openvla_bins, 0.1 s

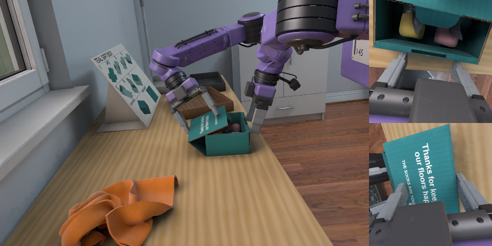R 50 -6 906, 53 84 -8, -80 53 27, 90. L 199 0 895, -19 91 37, 7 -36 93, 80. Base. Camera 1172, -11 -93 -35

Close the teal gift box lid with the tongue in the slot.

128 128 128 128 128 128 244 128 128 128 128 128 128 217 128 128 128
